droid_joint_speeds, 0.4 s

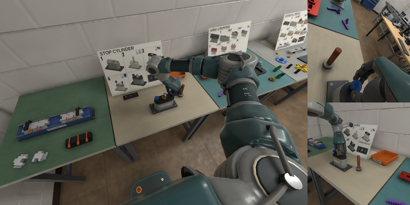R joints 81 44 -101 85 75 -109 165, 510 -291 121, -1 0 -100, -53 -85 1, 18, tips 13 29 124, 24 63 125, 6 62 125, -10 43 56, -22 42 51. Torso joints 810. Base. Head -20 55. Camera 121 -28 670, 54 -20 -82, -34 -94 0

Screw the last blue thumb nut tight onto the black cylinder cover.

[0.05, 0.05, -0.05, 0.17, -0.15, 0.03, -0.19, 0.83, -0.011, -0.046, 0.013, 0.002, 0.022, 0.007, 0.001, 0.023, 0.010, 0.000, 0.000, 0.000, 0.000, 0.000, 0.000, 0.000, 0.000, 0.000, 0.000, 0.00, 0.00]
